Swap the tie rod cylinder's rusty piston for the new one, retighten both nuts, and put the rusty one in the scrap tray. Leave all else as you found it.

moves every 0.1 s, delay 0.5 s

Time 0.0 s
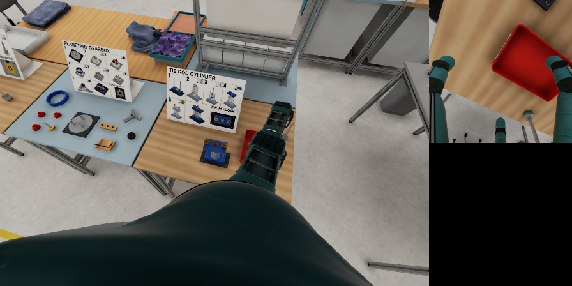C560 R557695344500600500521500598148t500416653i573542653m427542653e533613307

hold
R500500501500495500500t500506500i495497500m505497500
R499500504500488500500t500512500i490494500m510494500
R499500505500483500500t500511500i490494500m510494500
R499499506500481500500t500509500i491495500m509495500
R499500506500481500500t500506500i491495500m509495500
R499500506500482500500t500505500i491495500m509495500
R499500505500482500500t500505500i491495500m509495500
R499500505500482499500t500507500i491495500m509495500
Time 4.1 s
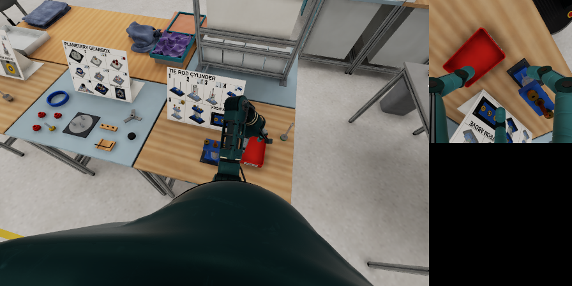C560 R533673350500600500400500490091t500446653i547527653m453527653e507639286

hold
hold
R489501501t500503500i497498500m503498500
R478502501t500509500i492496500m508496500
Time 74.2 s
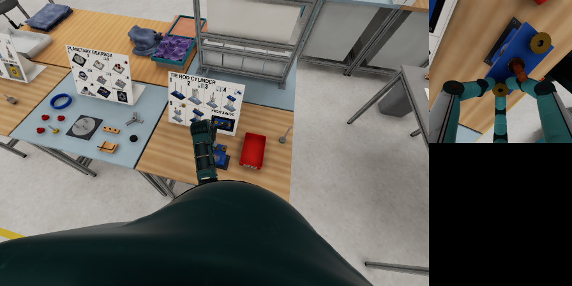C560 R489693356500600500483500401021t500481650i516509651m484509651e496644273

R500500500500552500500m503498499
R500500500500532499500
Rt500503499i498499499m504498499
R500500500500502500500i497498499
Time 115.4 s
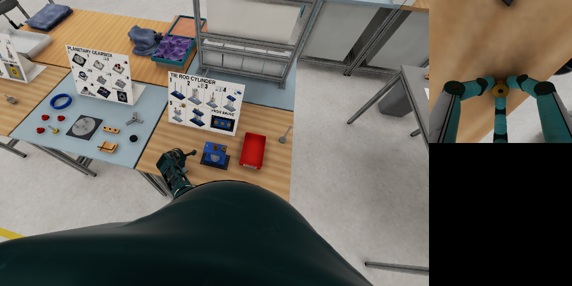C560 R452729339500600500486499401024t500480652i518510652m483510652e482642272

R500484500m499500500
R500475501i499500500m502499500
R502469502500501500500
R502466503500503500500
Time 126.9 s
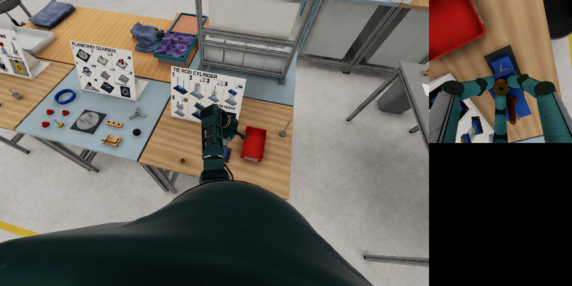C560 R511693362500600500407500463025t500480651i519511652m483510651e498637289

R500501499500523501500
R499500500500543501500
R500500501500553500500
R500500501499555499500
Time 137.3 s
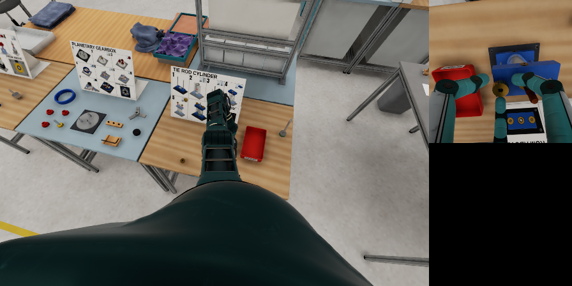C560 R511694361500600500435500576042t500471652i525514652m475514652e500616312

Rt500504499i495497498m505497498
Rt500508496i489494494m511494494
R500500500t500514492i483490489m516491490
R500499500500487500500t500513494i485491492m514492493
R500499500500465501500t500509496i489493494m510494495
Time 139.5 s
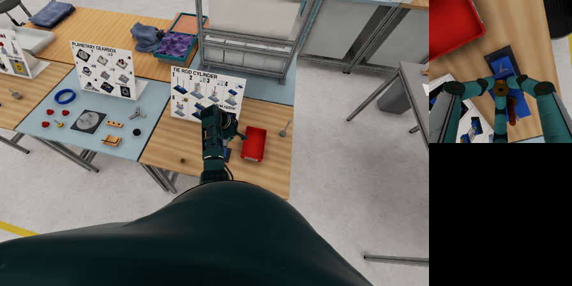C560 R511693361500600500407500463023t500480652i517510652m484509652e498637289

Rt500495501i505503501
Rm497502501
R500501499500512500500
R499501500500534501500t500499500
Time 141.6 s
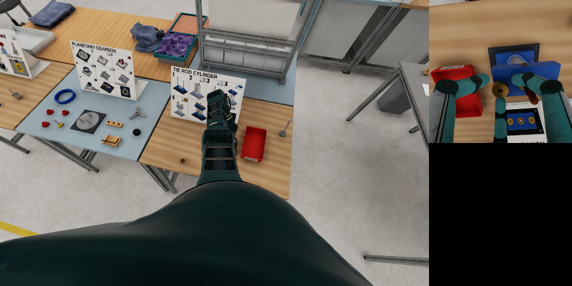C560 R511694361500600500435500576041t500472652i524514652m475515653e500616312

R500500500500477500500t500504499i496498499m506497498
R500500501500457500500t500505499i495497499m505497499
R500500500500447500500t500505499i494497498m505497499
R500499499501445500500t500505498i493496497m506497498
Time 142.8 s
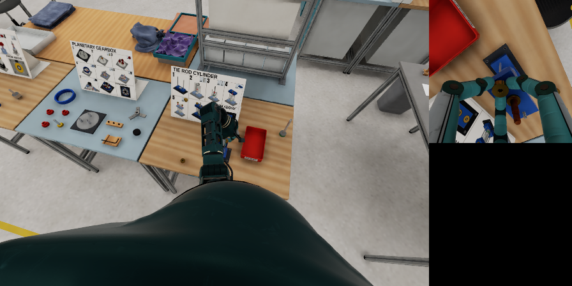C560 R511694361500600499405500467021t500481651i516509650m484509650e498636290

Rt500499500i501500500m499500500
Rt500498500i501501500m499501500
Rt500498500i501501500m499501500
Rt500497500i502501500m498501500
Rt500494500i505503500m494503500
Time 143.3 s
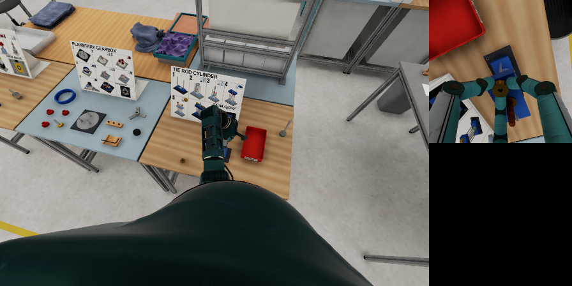C560 R511694361500600500407500463022t500480651i517510651m484509650e498637289

R500500500t500492501i509505501m491505501
Rt500493501m492505502
Rt500495501
R500500500500504500500m497502501
R500500500500523500500i501501501
R499500500500544500500t500499500
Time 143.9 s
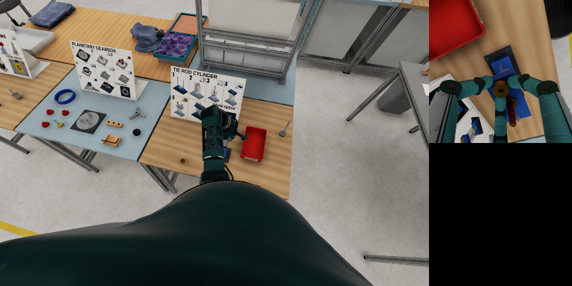C560 R511694361500600500407500463029t500476651i520511651m481511650e498637289

R500500501500553500500
R500500501499554500500
R500500501499555500500
R501500502500552500500
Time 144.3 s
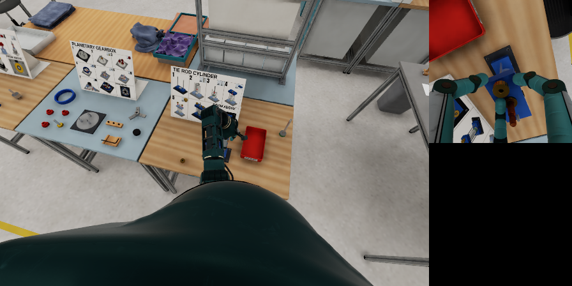C560 R511694361500600500406500465046t500469652i527516652m473515652e498637289

R502499504501533500500i492495497m499501501
R501499510502513500500i489494497
R500500513i488493496
Ri486492496m500500501
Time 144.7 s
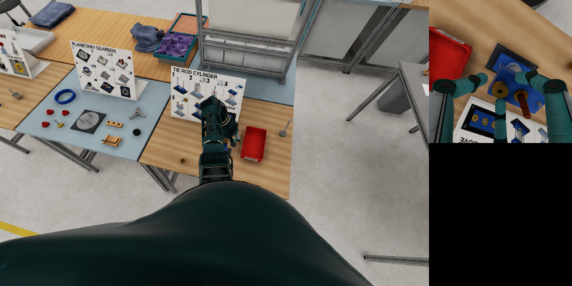C560 R511694361500600500411500545051t500468652i533519654m473516652e498623306

Ri485491495
R500500513503501501500i484491495
R500500513503494501500i482490494
R500500513503487501500i481489493
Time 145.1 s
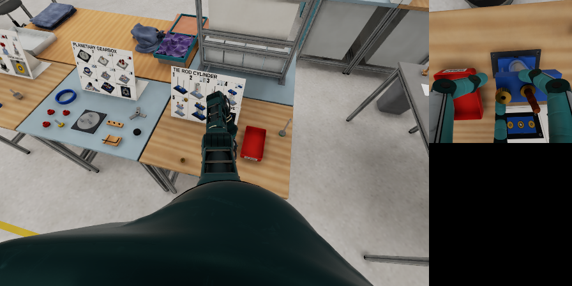C560 R511694360500600498434502575054t500468652i536520654m472516652e500618313

R501500512503484500500i480488493
R502499510502483500500i479488492
R502496508502482500500i478488492
R503495505502483500500i478487491m498501501
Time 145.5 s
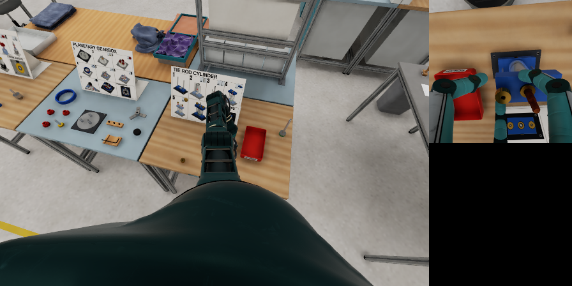C560 R511694360500600498432502574054t500468652i535520654m472516652e499619312

R504495504502489500500i479488491
Ri503502502m500500499
Ri508505504
Ri510506505
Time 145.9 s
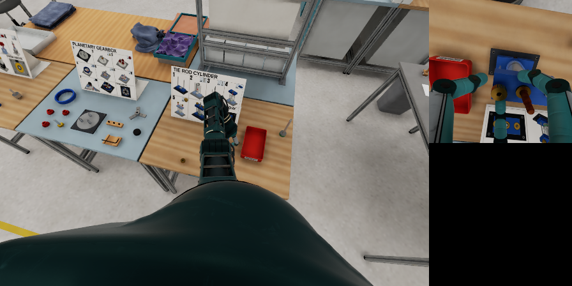C560 R511694360500600499418501557052t500468652i534520654m473515652e499622308

Ri508505503
hold
R500501500
hold
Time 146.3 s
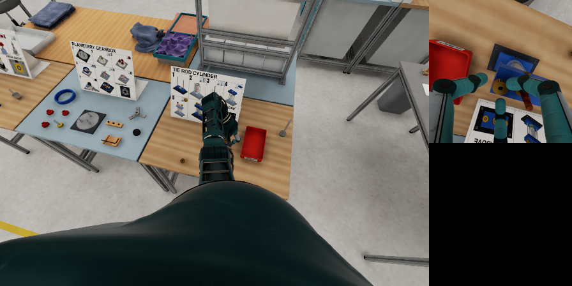C560 R511692361500600500409500542041t500468652i518511648m472516653e498626303

R499500500
hold
hold
hold
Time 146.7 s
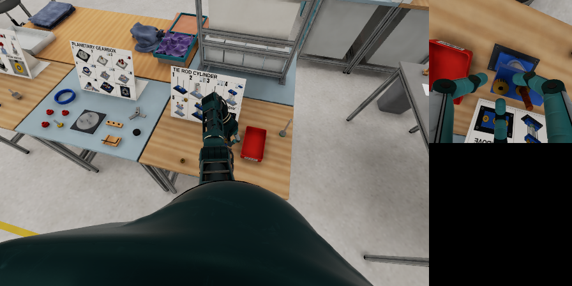C560 R511692361500600500409500542047t500468652i527516652m472516652e498626303

R500500500500508500500t500501500i499500500m501500500
R500500500500516500500t500504499i494497498m505497498
R500500500500519500500t500501500i498499500m501499500
R500501500500519500500t500502500i497498500m503498500
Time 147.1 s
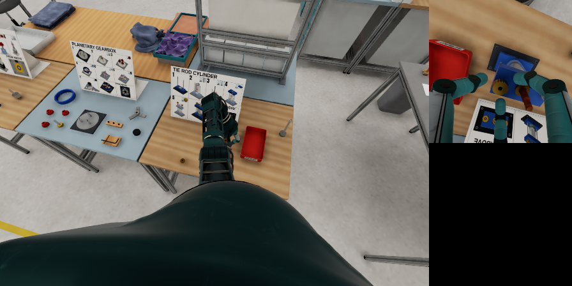C560 R511692361500600500409500542048t500468652i528516652m472516652e498626303

R500500500500519501500t500507498i491495497m509495497
R501500500500517501500t500499500i501500500m499500500
R501501500500511500500t500505499i493496498m506496498
R500503500t500498501i504502502m496502502
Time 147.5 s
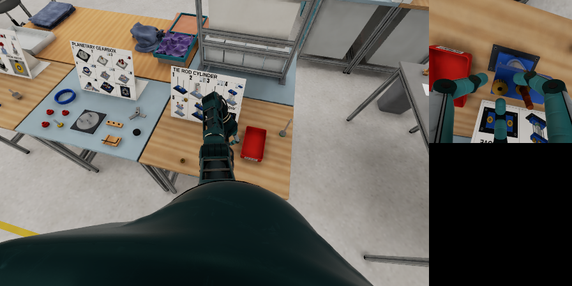C560 R511693361500600501415500553045t500469652i527516652m473515652e498624306

Rt500499501
hold
Rm498501501
hold
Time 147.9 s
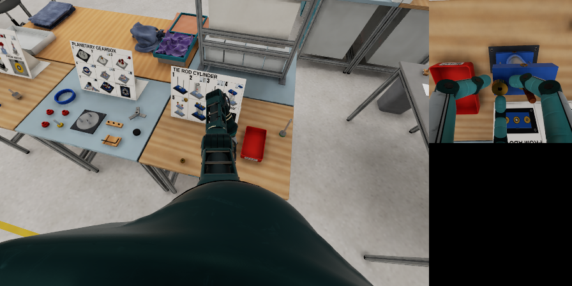C560 R511693361500600501433499574033t500474651i520512650m479512650e500618310

hold
hold
hold
hold
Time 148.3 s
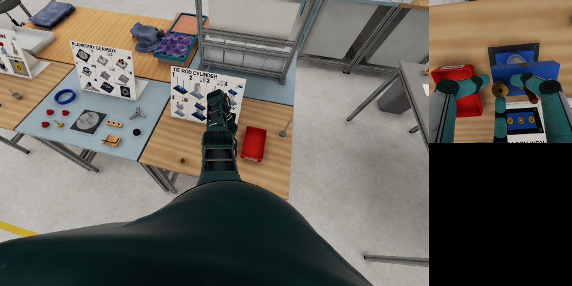C560 R511694361500600501435500576039t500472652i523514652m476514652e500617312

hold
Rt500505500i496498500m505497500
Rt500510500i491495500m509495500
Rt500511500i490494500m510494500
Rt500502499i496498498m504498498
Rt500507496i490494494m511494494
R500500500t500514493i482490489m518489489
Rt500518491i478487487m522487487
Ri480488488
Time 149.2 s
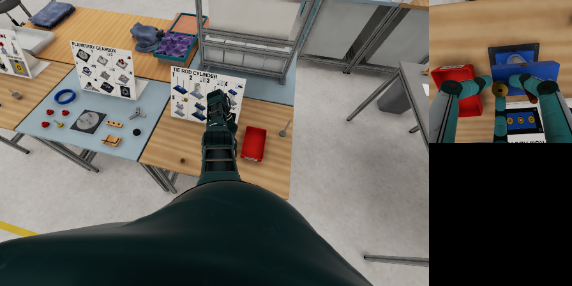C560 R511694361500600501435500576024t500480652i518510653m482510653e500617312

R500499500500488500500
R500499500500466500500
R500498500500450500500i480488488m520488488
R500498500500445500500
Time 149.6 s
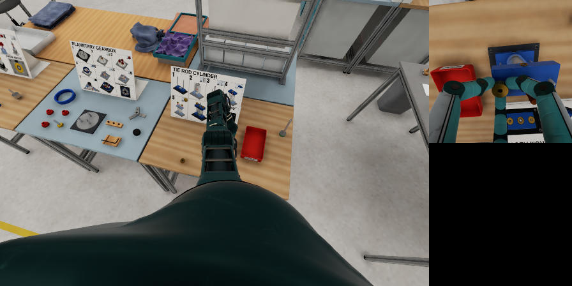C560 R511694361500600500435500576020t500481651i515509651m485509651e500617311

R500498500500445500500
R500498500501445500500
R500498500501457499500
R501498500501479499500
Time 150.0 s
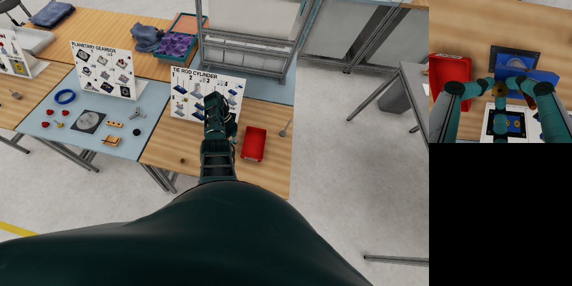C560 R511694361499600500409499542020t500481651i515509651m485509651e498625304

hold
hold
Rt500512494i484490491m516490491
Rt500504498i494497497m505497497
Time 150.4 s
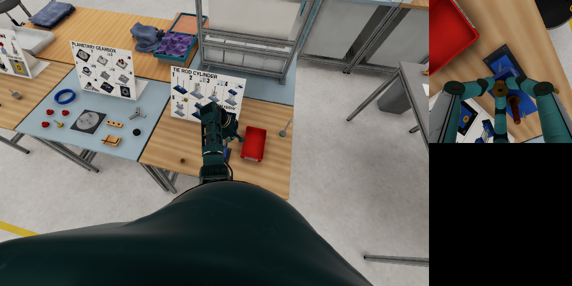C560 R511694361499600500404499473020t500481651i515509651m485509651e498635292

R500498500t500499500i501500500m499500500
Rt500499500
Rt500498500i501501500m499501500
Rt500498500i501501500m498501500
Rt500494500i505503500m494504500
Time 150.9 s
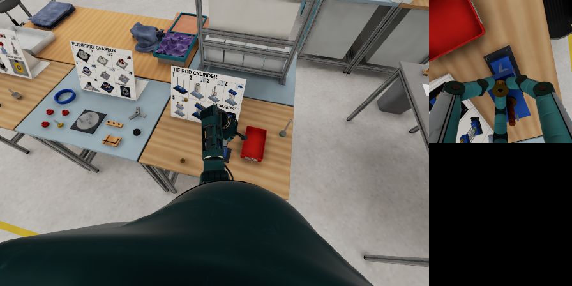C560 R511694361500600500407500463020t500482651i516509651m485509651e498637289

Rt500493501i507504500m493504500
Rt500494501
hold
R500500499500501500500t500498500
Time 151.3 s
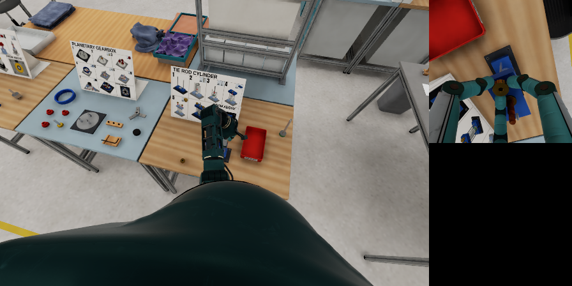C560 R511693361500600500407500463025t500479651i518510652m483510652e498637289

R500499499500508500500t500499500m499501500
R500498500500517500500
R500498501500528500500
R500499501500537500500
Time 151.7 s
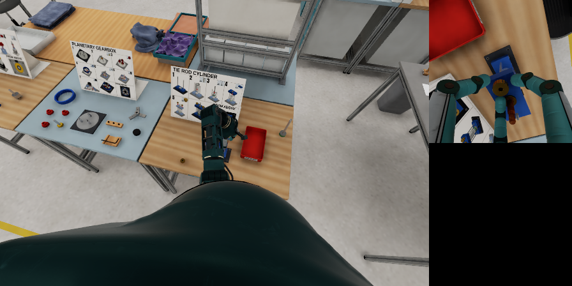C560 R511693361500600500407500463039t500472652i524514652m476514652e498637289

R500500501500541500500
R500500500499543500500
R500500500499543501500
R501499500500541500500
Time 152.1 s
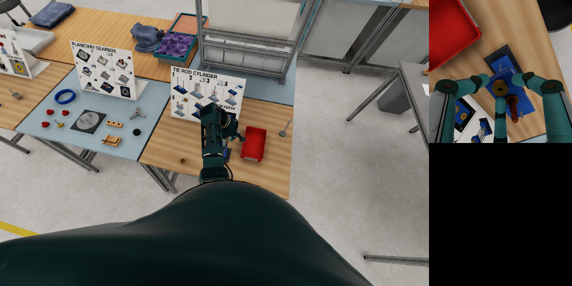C560 R511693361500600501402500481042t500471652i525515652m475514652e498636291

R501501500500532500500
R501502500500522500500
R501502500500511500500
hold
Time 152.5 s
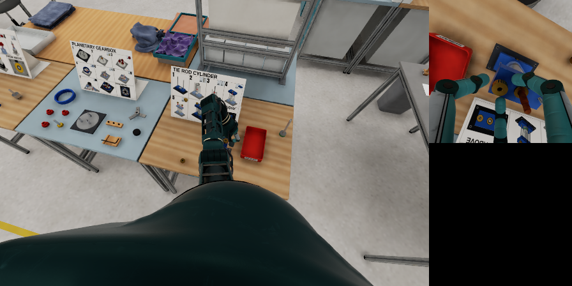C560 R511693361500600500413500549042t500471652i525515652m475515652e498624305

hold
hold
Rt500505500i496498500m504498500
Rt500510500i491495500m509495500
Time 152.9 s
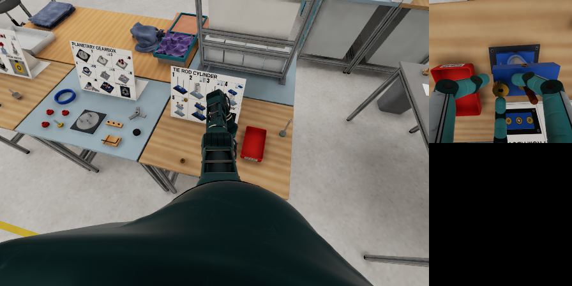C560 R511693361500600500435500576042t500471652i525515652m475515652e500617311

Rt500511500i490494500m509495500
Rt500504500i496498500m504498500
Rt500505498i494496497m506496497
Rt500510495i487493493m512493494
Rt500513494i484491491m515491492
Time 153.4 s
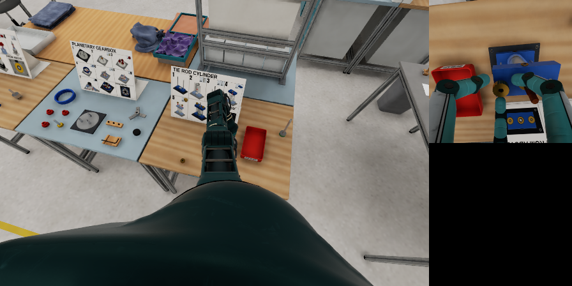C560 R511694361500600500435500576038t500474652i524514652m476514652e500617311

hold
R500499500500488500500
R499499500500466500500
R499499500500451500500
R499498500500446500500t500512494i484491491m514492492
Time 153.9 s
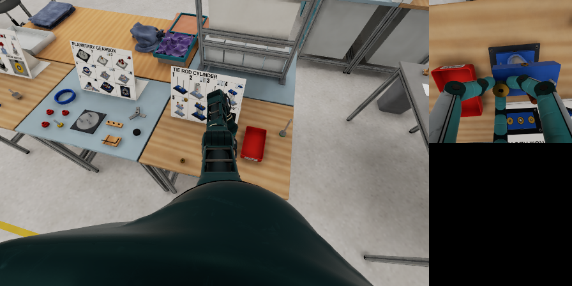C560 R511694361500600500435500576022t500482652i517510652m484509651e500617311

R499498500500445500500t500514493i482489489m517490490
R500498500501444500500t500516492i480488488m519489489
R500498499501457500500t500517491i479488487m520488488
R500498499501479499500
